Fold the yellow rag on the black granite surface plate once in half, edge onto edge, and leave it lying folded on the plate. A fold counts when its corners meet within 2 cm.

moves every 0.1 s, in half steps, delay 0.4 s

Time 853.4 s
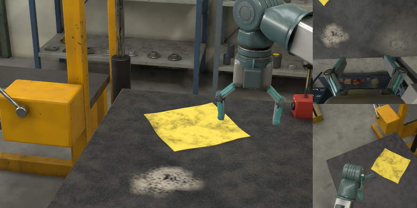C526 R552621482500600500598500481096e567569464

hold
B500504500
B500514500
B500528500
B500542500
B500552501
B500558501
B500560500
B500558500
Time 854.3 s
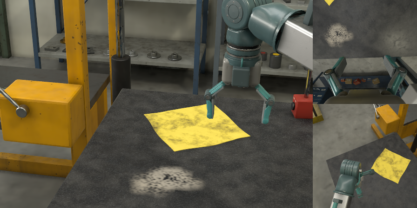C526 R541621484500600500598500481096e557569466

B500553500
B500545501
B500535501
B500521500
B500508500
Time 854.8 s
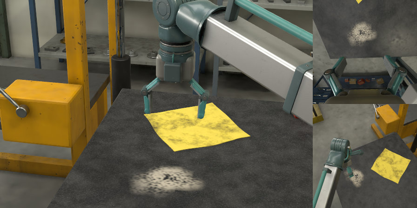C526 R509621490500600500598500481096e525569471

hold
hold
hold
hold
hold
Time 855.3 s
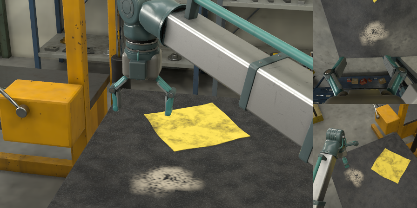C526 R499621492500600500598500482096e514569473

R522506516500492500493
R544514534500484500483
R572520554500474500500
R590526566500470500482
R600528574500466500500
R606530578500466500488
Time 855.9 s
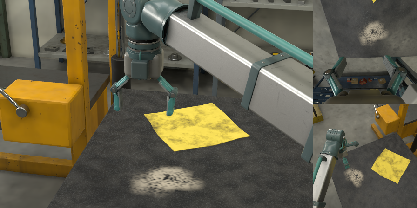C526 R501622493500600500599500484092e517570475

R606530578500468500500
R608530578500470500489
R606530578502472500500
R606530578502472498490
R606530578502474498500
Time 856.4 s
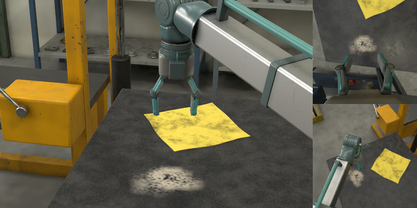C526 R520627508500600500600501507062e535575488

R606530578500474498494
R598528572500478500500
R584524562500482500500
R556516540500488500500
hold
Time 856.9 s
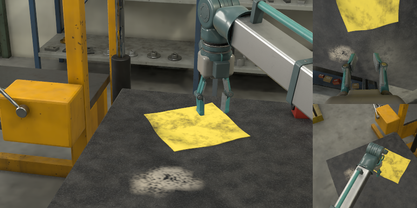C526 R542634524500600500596500527045e554580503

R510502506
hold
hold
hold
R506516516
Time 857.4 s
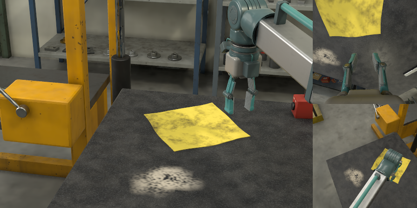C526 R556637534499600499593501537042e564583511

R512532534
R520554554
R522570564500498502500
R524582564
R522584558
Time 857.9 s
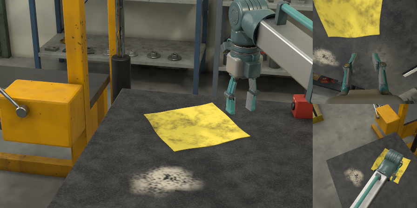C526 R557640536500600500593500537042e565585513

R518578542
R510564528
R506540514
R502520506
hold
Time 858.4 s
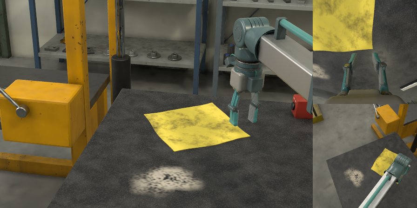C526 R562656548499600499593501538042e569599525

hold
hold
R500502498
R498506498500502500500
R498512498
R498514500
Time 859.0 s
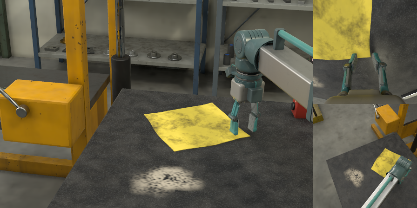C526 R562661550499600500593501538042e569604526

R498514500
R500512500
R500512500
R500514500
R500500500
hold
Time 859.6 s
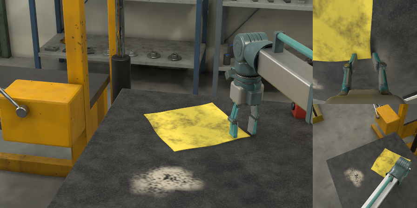C526 R562663550499600500593501537042e569606526

hold
hold
hold
hold
R498502498500500500494
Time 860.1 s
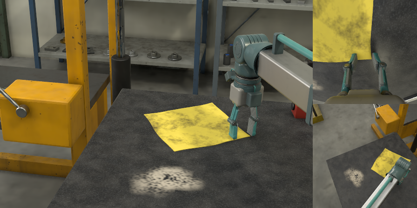C526 R562664550499600500593501537042e569606526

R496502498500500500487
R494502496
R492502496500500500482
R492504496
R490504498500500500490
R490504496500500500490
R490504496500500500491
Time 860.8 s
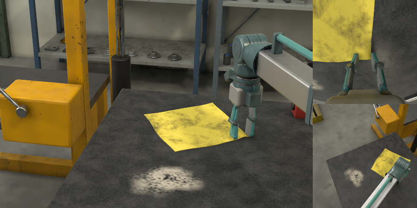C526 R561663549498600500593502537024e568606525

R490504496
R490504496500500500495
R488504496
R490504496
R492502498
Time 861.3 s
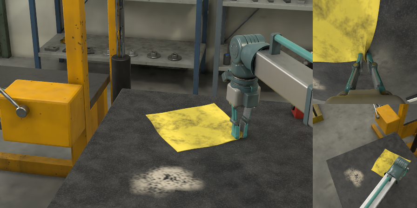C526 R559664549498600500593502537009e567606525

hold
hold
hold
R496482498500500498500
R490462496
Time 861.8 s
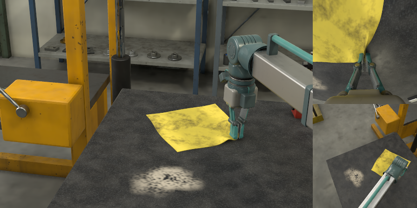C526 R558664548498600500593502537003e566606524

R476440488502500496500
R462432482
R446438474
R434450468
R426466464
R420482462
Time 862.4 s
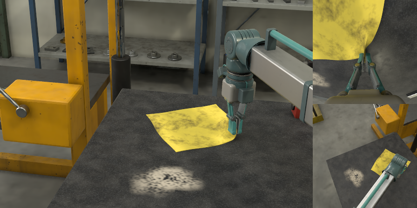C526 R555657547500600500593500537003e562599522

R418498462
R418516462
R426534464
R434550468
R450558476500498500500
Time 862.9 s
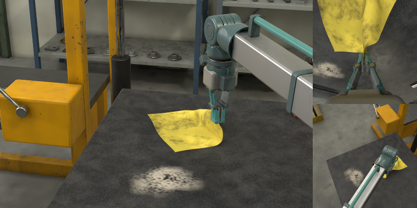C526 R541649540500600501593499537003e548593516

R466558484
R482540492
hold
R496506498
hold
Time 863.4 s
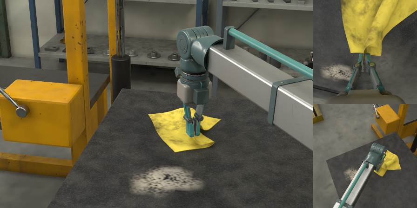C526 R527657533501600500593499537003e537601510

hold
hold
hold
R498506500498502502500
R496512498498502502513
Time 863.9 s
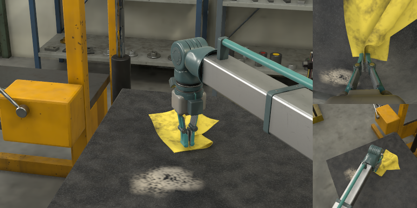C526 R525661533500600500593499538003e536604510

R496512500
hold
R498502500
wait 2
R500500500500500500515
R496498498498500500500
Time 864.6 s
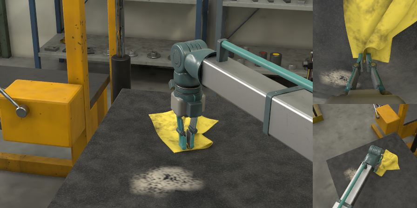C526 R524662532500600500593501537016e536605510

R492496496498500500521
R490488496
R492478498
R500462510500494502500
R512450526500488502500
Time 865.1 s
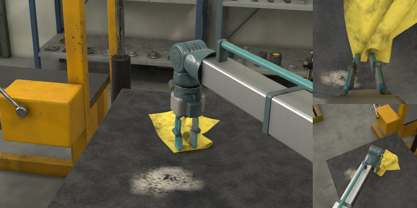C526 R524662532499600499593501537033e535605510

R530448552500476500500
R546454576500466500500
R554468592500458500500
R560482598500456500500
R560498600500454500500
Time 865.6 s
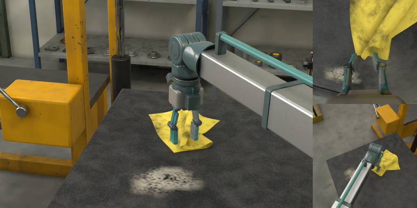C526 R524656534499600499591502541042e536598514

R560508600500454500500
R558524598500456500500
R554538590500458500500
R542550570502468500500
R528552546502478500500
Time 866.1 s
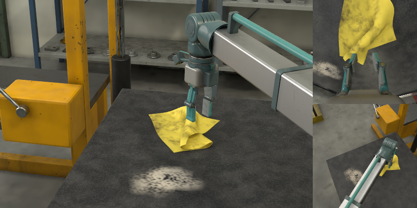C526 R535651554499600498575502566042e546595533

R516536524
R508520510500496500500
hold
hold
hold
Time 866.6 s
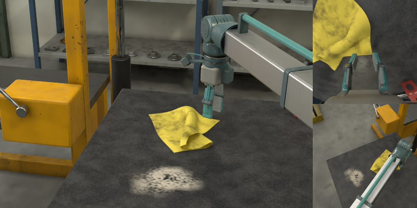C526 R545659569499600498556502583042e553603547

R498500498
R498502496500498500500
R500506492500496500500
R500510490500494500500
R500512492
R500512496502498500500
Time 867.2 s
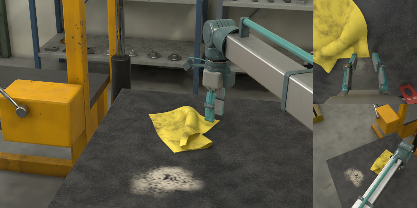C526 R545661570499600498555502583042e553603547

R500512498
R500512500
R500512500
R500514500
R500500500
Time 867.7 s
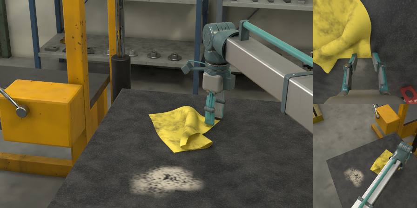C526 R545663568499600499553501585042e553606545

hold
hold
hold
hold
hold
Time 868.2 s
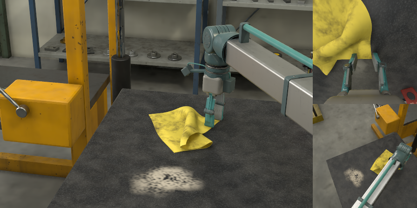C526 R545664568499600499553501585042e553606545

R498502498500500500494
R498504496500500500488
R496504494
R496504492500500500490
R496504492500500500490
R494504492500500500490
R494504492500500500490
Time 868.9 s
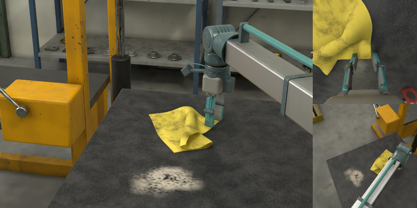C526 R545663567499600499553502585031e553606544

R496504492500500500490
R496504492
R496504492500500500495
R494504492
R494504492
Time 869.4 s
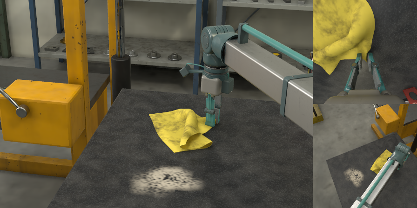C526 R544664566499600499553502585009e552606543

hold
hold
hold
hold
R490490500500514498500
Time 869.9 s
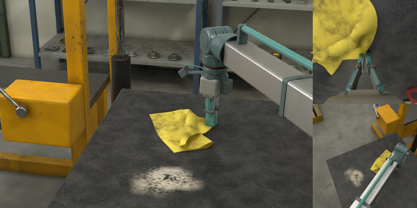C526 R543664564499600499553502585003e551606541

R480476500502530498500
R474464502502542496500
R472458502502546498500
R470460502502548498500
R470464502500548500500
R470466502500548500500
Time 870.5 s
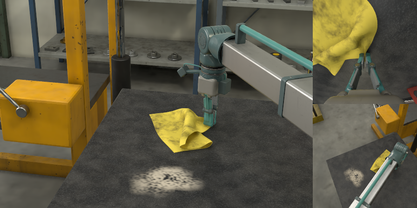C526 R541662564499600499561501579003e549603541

R470468504500548500500
R470470504500548500500
R470472504500548500500
R470474504500548500500
R470476504500550500500
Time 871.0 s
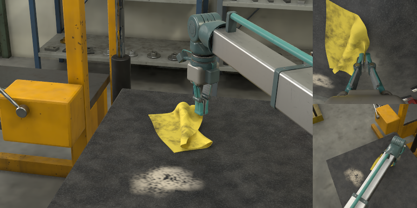C526 R534653565500600500585500553003e543596541

R470480504500550500500
R472484504500548500500
R472488504500548500500
R470492504500548500500
R470496504500548500500
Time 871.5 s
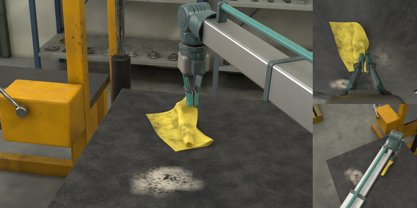C526 R528648565501600500598499520003e537592543

R470502504502548500500
R472508506502548500500
R472512506500548500500
R472518508500548502500
R470522506500548502500
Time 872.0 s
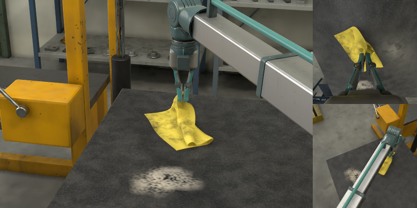C526 R522646566501600500599499485003e531590544

R470524506500548500500
R470526506500548500500
R470530508500548500500
R472534508500548500500
R472534508500548500500
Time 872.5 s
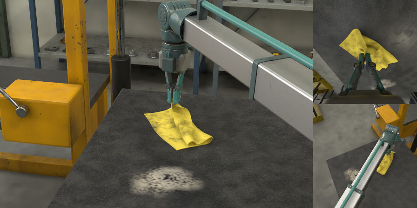C526 R516649568500600500587500451003e525593545

R472534508502548500500
R472534508502548500500
R474534506500544500500
R480526506500532500500
hold
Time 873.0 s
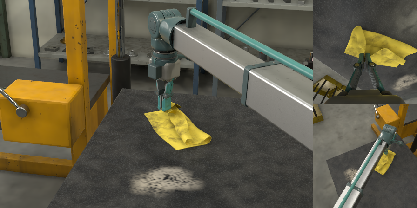C526 R510656569500600500565500424003e520599547

hold
hold
hold
R496504504
R490506510500502502500
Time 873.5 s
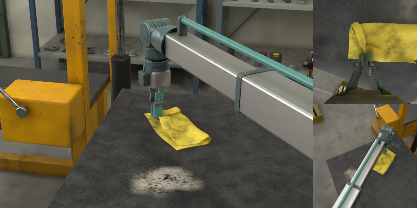C526 R505661571501600500544500410003e516604548

R486510514
R484510516500502502518
hold
R494504506
hold
hold
